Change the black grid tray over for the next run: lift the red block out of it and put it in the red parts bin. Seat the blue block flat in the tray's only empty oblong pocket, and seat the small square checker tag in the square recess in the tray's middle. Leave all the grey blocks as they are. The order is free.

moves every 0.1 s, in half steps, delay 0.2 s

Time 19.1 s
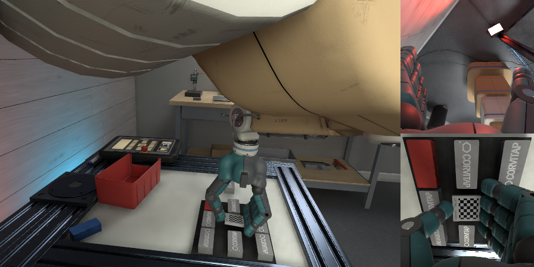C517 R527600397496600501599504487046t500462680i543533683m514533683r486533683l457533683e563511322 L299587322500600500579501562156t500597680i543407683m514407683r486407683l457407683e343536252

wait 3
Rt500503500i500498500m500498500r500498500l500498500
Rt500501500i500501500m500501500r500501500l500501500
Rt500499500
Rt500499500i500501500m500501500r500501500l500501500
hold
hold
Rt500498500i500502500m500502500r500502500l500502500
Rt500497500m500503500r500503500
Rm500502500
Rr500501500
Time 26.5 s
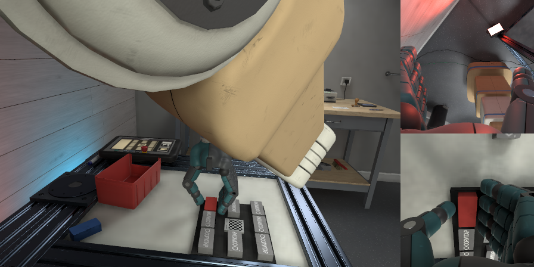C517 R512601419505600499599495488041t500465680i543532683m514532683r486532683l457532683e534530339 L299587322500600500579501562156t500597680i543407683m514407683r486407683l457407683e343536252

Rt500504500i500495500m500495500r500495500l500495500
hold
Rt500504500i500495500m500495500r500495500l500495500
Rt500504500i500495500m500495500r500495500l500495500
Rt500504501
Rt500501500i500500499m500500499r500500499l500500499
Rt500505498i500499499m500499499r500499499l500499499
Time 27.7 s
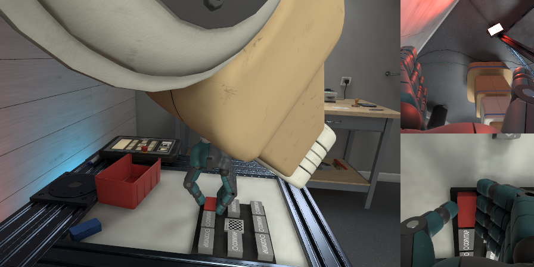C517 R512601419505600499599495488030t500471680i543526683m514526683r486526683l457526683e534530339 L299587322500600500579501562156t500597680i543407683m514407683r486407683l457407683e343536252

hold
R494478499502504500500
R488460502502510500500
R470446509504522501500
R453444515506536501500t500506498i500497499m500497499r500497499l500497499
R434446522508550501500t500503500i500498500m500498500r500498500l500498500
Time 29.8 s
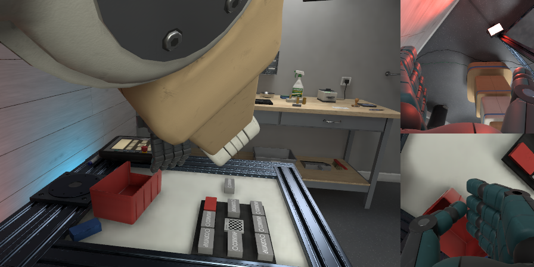C517 R478578433504599510551506414000t500487680i543509683m514509683r486509683l457509683e509528352 L299587322500600500579501562156t500597680i543407683m514407683r486407683l457407683e343537252

R572524467490448496500t500480500i500515500m500515500r500515500l500515500
R589532462490434496500t500481500i500516500m500516500r500516500l500516500
R596538459488428496500i500513500m500513500r500513500l500513500
R596540457488428496500i500508500m500508500r500508500l500508500 L501498496
R583536461490436498500
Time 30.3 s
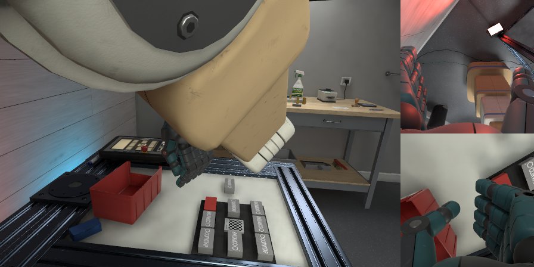C517 R494585426505600505583499444029t500471681i543526683m514526683r486526683l457526683e522528347 L300587321500600500579500562156t500597680i543407683m514407683r486407683l457407683e343537252

R570530469492448501500
R546518479494466499500
hold
R501496496t500499500
hold
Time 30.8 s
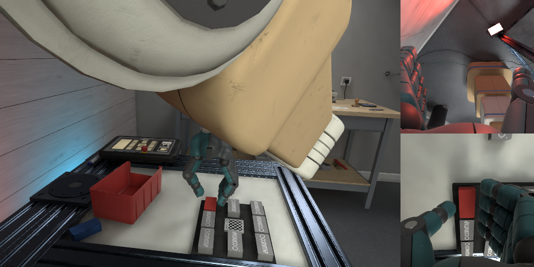C517 R512594419505600499599495488040t500466681i543532684m514532684r486532684l457532684e536527340 L300587321500600500579500562156t500597680i543407683m514407683r486407683l457407683e343536252

hold
R501494496500500500500
R501498496
R501508496
R501516496
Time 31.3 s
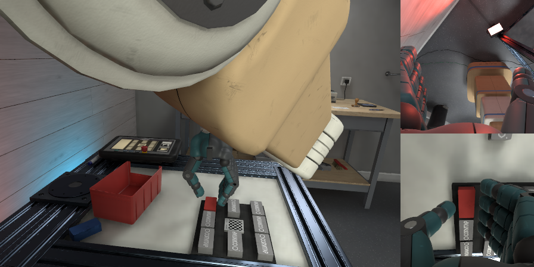C517 R512594419505600499599495488041t500465681i543532684m514532684r486532684l457532684e536527340 L300587322500600500579501562156t500597680i543407683m514407683r486407683l457407683e343537252

R500520498
R500520498
R501516496
R501510496
R501504496
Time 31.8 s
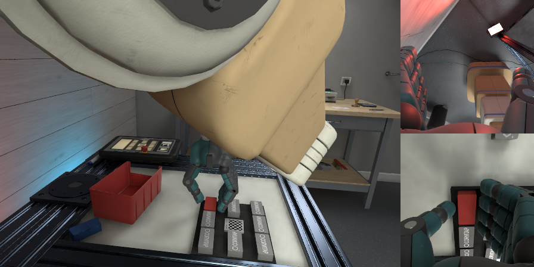C517 R512599419505600499599495488041t500465681i543532684m514532684r486532684l457532684e534529340 L300587322500600500579501562156t500597680i543407683m514407683r486407683l457407683e343537252

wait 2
Rt500502500i500499500m500499500r500499500l500499500
Rt500506500i500495500m500495500r500495500l500495500
hold
Rt500505500i500495500m500495500r500495500l500495500
Rt500505500i500495500m500495500r500495500l500495500
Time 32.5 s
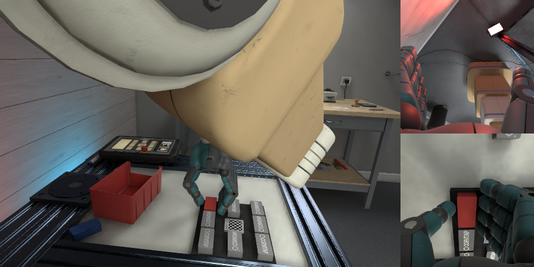C517 R513601419505600499599495488038t500466681i543531684m514531684r486531684l457531684e534530339 L300587321500600500579501562156t500597680i543407683m514407683r486407683l457407683e343537252

Rt500503499i500499500m500499500r500499500l500499500
Rt500507497i500498499m500498499r500498499l500498499
Rt500511496i500497498m500497498r500497498l500497498
hold
Rt500511497i500496499m500496499r500496499l500496499
hold
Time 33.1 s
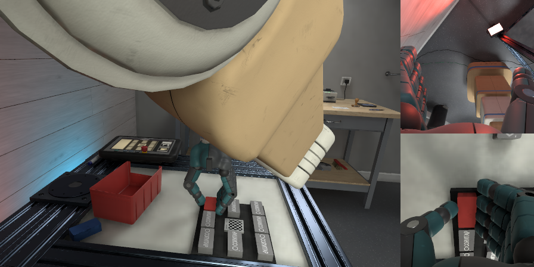C517 R512601419505600499599495488030t500471680i543526683m514526683r486526683l457526683e533530339 L299587322500600500579501562156t500597680i543407683m514407683r486407683l457407683e343537252

hold
R501490496
R501486496
R501474496
R499462496
R496450497500504500500
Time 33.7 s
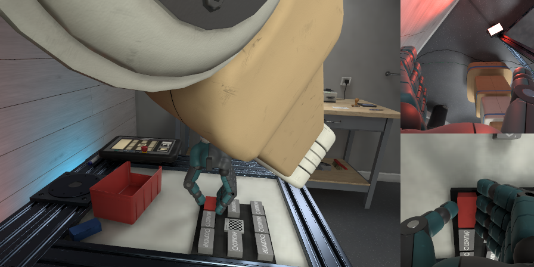C517 R512600419505600499599495488029t500471680i543526683m514526683r486526683l457526683e534530339 L300587322500600500579501562156t500597680i543407683m514407683r486407683l457407683e343537252

R488440498500510500500
R471434501502522502500
R455438501502534502500
R437448504502552500500
R418456507502566500500
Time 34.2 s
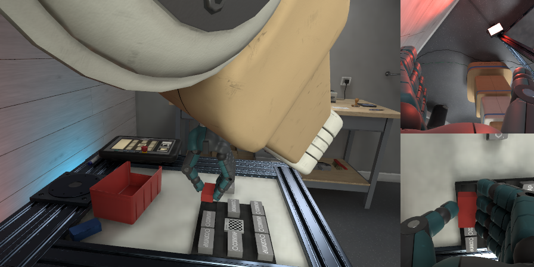C517 R508586420504600500597496476029t500471680i543526683m514526683r486526683l457526683e535524342 L300587321500600500579501562156t500597680i543407683m514407683r486407683l457407683e343536252

R403464509502574502500
R399470510504580503500
R397476510504582503500
R397478510502582502500
R399482510502582502500
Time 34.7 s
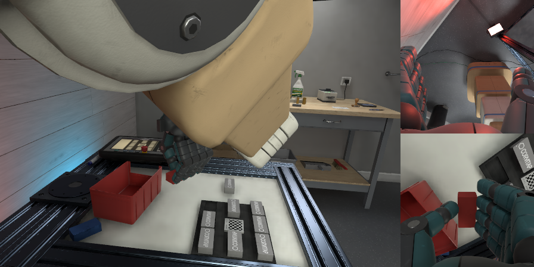C517 R487578423503600500567498426029t500471680i543526683m514526683r486526683l457526683e521527348 L299587322500600500579501562156t500597680i543407683m514407683r486407683l457407683e343537252

R401486508502580502500
R412498506502570502500
R424512506502560502500
R445532503502546500500
R464548500502530500500
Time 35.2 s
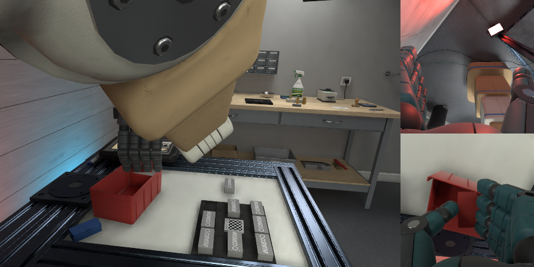C517 R460575426501600499499499400029t500471680i543526683m514526683r486526683l457526683e497527354 L299587322500600500579501562156t500597680i543407683m514407683r486407683l457407683e343537252

R482564497502516502500
R494572497
R501570496
R501560494
R503542494
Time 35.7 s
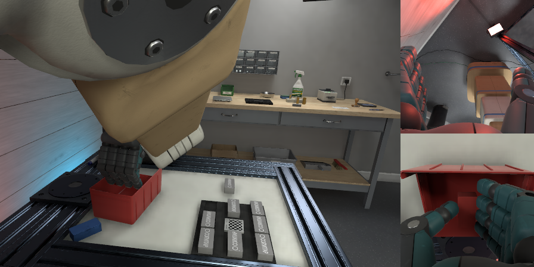C517 R451593428500600499474499404029t500471680i543526683m514526683r486526683l457526683e486531352 L300587321500600500579501562156t500597680i543407683m514407683r486407683l457407683e343537252

R503526494
R503510494
R501500494502500500500
hold
hold
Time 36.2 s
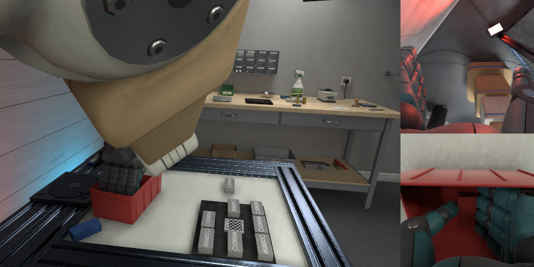C517 R451603428500600499474499403029t500471680i543526683m514526683r486526683l457526683e485533351 L300587322500600500579501562156t500597680i543407683m514407683r486407683l457407683e343537252

Rt500505498i500498499m500498499r500498499l500498499
R501494496500502500500t500499500i500500501m500500501r500500501l500500501
Ri500501500m500501500r500501500l500501500
Rt500498500i500502500m500502500r500502500l500502500
Rt500498500i500502500m500502500r500502500l500502500
Rt500498500i500502500m500503500r500503500l500503500
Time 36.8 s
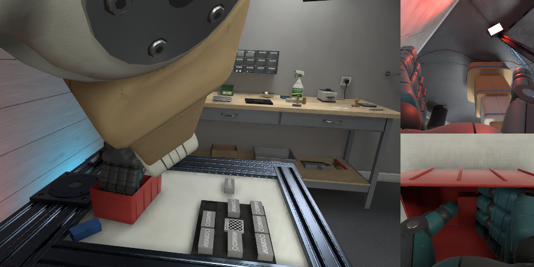C517 R451602428500600500473500404031t500470680i543527684m514527684r486527684l457527684e485533351 L299587322500600500579501562156t500597680i543407683m514407683r486407683l457407683e343537252

Rt500498500r500502500l500502500
Rt500498500i500501500
Ri500501500
hold
R501482494t500499500
R501456494
R501430494502498502500
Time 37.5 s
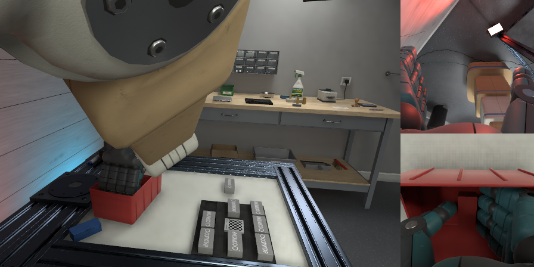C517 R451602428500600500473500404037t500467680i543530684m514530684r486530684l457530684e485533351 L299587322500600500579501562156t500597680i543407683m514407683r486407683l457407683e343537252

R499416492501496504500
R497414481501488506500
R489418468503478507500
R480432448503462509500
R471448428503446509500
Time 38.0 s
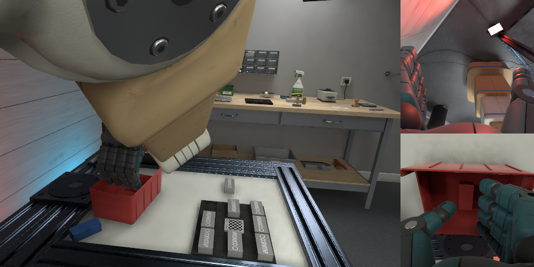C517 R450586426497600501478501403038t500467680i543530684m514530684r486530684l457530684e491532352 L300587321500600500579500562156t500597680i543407683m514407683r486407683l457407683e343537252

R465466415505434509500
R461482404505424507500
R460498406505426507500
R461512415505434505500
R468528432504446503500
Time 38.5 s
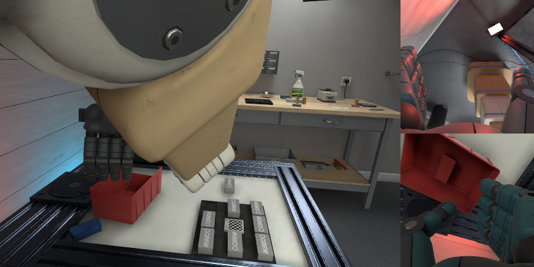C517 R442574408489599503529506404038t500467680i543530684m514530684r486530684l457530684e500539346 L300587321500600500579500562156t500597680i543407683m514407683r486407683l457407683e343537252

R476546449502460498500
R485560467499476494500
R493566483496488489500
R495562493494496485500
R496552497496500485500
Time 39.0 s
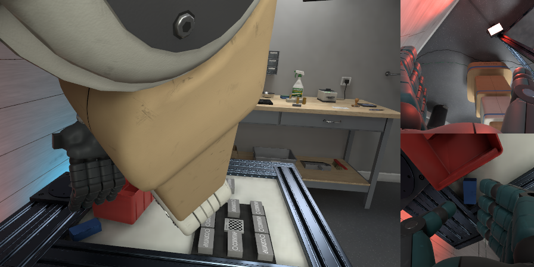C517 R435584392489599502567509427038t500467680i543530684m514530684r486530684l457530684e497550337 L300587321500600500579501562156t500597680i543407683m514407683r486407683l457407683e343537252

R499534496498500489500
R501514496
hold
hold
hold
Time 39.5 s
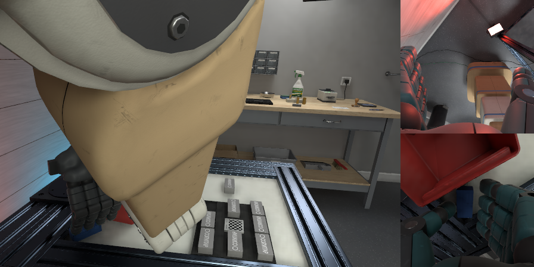C517 R434597391499600497570499428038t500467680i543530684m514530684r486530684l457530684e489554333 L299587322500600500579501562156t500597680i543407683m514407683r486407683l457407683e343537252

hold
hold
R498496500
hold
hold
hold
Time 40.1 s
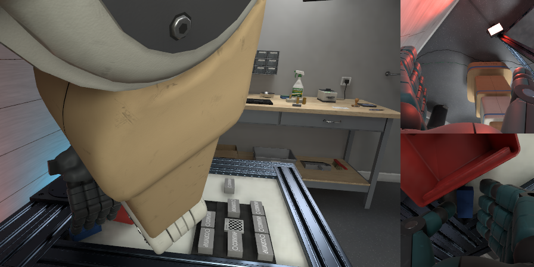C517 R434597392499600498569499428038t500467680i543530684m514530684r486530684l457530684e489554333 L299587321500600500579501562156t500597680i543407683m514407683r486407683l457407683e343537252

R502508502501502496500
R505518507499502492500
R503520505499500494500
R500514500
R498510500500500498500
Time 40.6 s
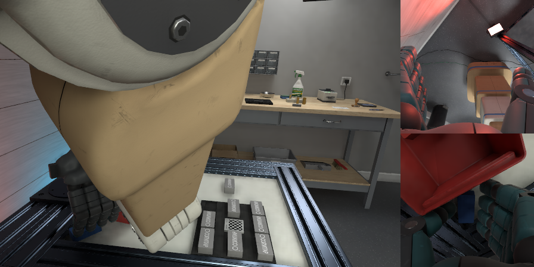C517 R435600393502600497569496427038t500467680i543530684m514530684r486530684l457530684e487554333 L299587321500600500579501562156t500597680i543407683m514407683r486407683l457407683e343537252

R496504501
R493502505
R493502505
R496502501
R498504498 L501496496
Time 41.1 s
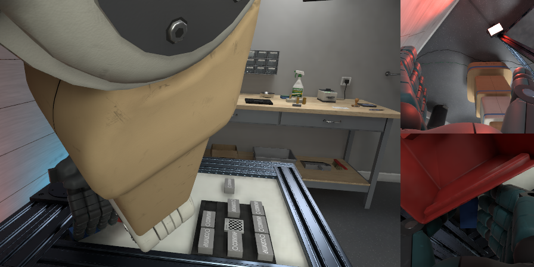C517 R434603394503600497569495428038t500467680i543530684m514530684r486530684l457530684e484553333 L300587321500600500579501562156t500597680i543407683m514407683r486407683l457407683e343537252

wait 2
R500496498
hold
Rt500503500i500497500m500497500r500497500l500497500
R501496496t500505500i500495500m500495500r500495500l500495500
R501498496i500495500m500495500r500495500l500495500
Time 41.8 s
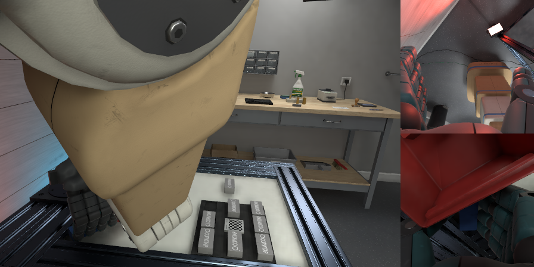C517 R433604395503600497569496428038t500467680i543531684m514531684r486531684l457531684e484553333 L299587321500600500579501562156t500597680i543407683m514407683r486407683l457407683e343537252

Rt500505500i500495500m500495500r500495500l500495500
Rt500502499i500499499m500499499r500499499l500499499
Rt500506498i500498499m500498499r500498499l500498499
Rt500510496i500496498m500497498r500497498l500497498
Rt500511497m500496499r500496499l500496499
Rt500511497i500495499m500495499r500495499l500495499
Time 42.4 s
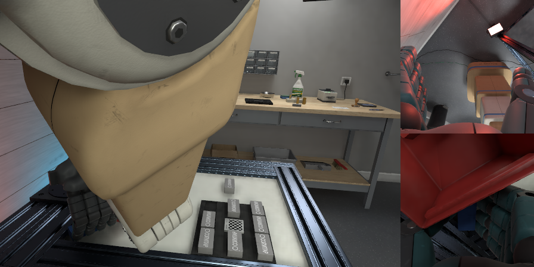C517 R433604395503600497569496428030t500471680i543526683m514526683r486526683l457526683e484554333 L299587321500600500579501562156t500597680i543407683m514407683r486407683l457407683e343537252

hold
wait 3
R501498496
hold
hold
R501494496
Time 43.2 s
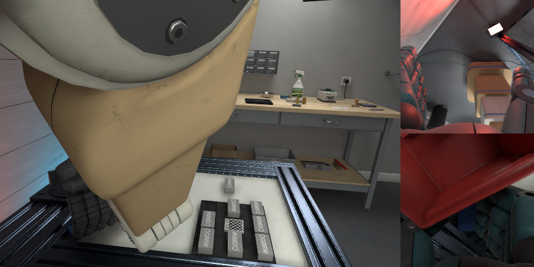C517 R433604395503600497569496428029t500471680i543526683m514526683r486526683l457526683e484554333 L299587321500600500579501562156t500597680i543407683m514407683r486407683l457407683e343537252

R503490496
R502484498
R503476496
R503468492502500502500
R508460489501500506500
R517450484502500511500
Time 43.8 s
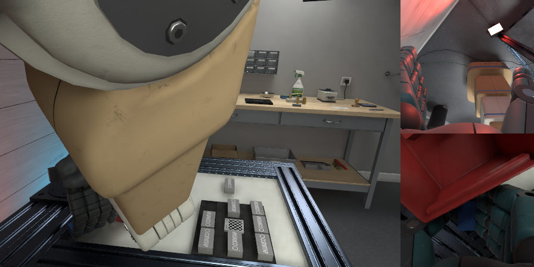C517 R434601394503600497569496428029t500471680i543526683m514526683r486526683l457526683e484553333 L299587321500600500579501562156t500597680i543407683m514407683r486407683l457407683e343537252

R528444480504498515500
R544440477504496515500
R560440477500492510500
R580444483499486506500
R594450493500482502500
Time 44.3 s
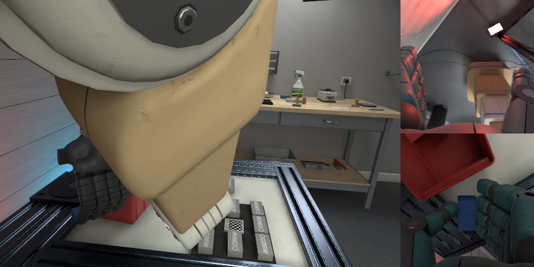C517 R441588390492600501570506429029t500471680i543526683m514526683r486526683l457526683e499553334 L300587321500600500579500562156t500597680i543407683m514407683r486407683l457407683e343537252

R604462507499478496500
R610474522499474494500
R609486538499472492500
R607496550501470492500
R602506559501468492500
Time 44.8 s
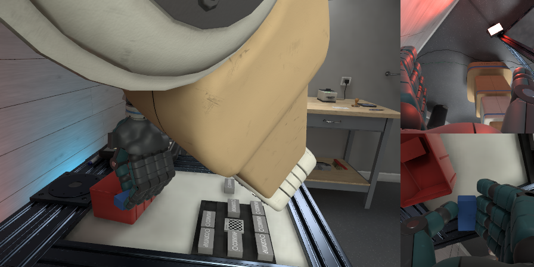C517 R470578394495600500585504447029t500471680i543526683m514526683r486526683l457526683e531535338 L300587321500600500579500562156t500597680i543407683m514407683r486407683l457407683e343537252

R599514565502468490500
R595518566502470490500
R591522561503472492500
R586526555503474494500
R578530545503478494500
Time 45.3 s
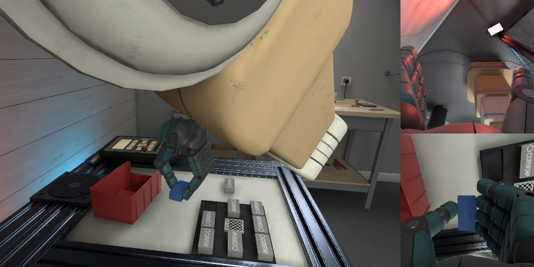C517 R497583411501600499597499474029t500471680i543526683m514526683r486526683l457526683e537526339 L299587322500600500579501562156t500597680i543407683m514407683r486407683l457407683e343537252

R561532534503484494500
R545532523503490496500
R526532512502494498500
R513530504502496498500
R504524499
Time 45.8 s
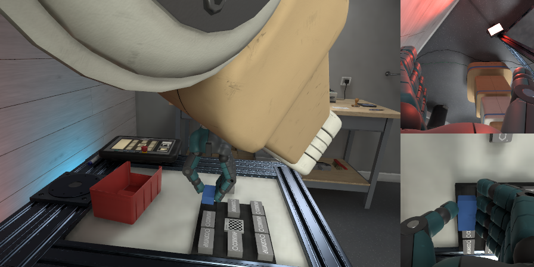C517 R512592421503600499599496487029t500471680i543526683m514526683r486526683l457526683e536526341 L300587321500600500579501562156t500597680i543407683m514407683r486407683l457407683e343537252

R499516496
R499506496
hold
hold
hold
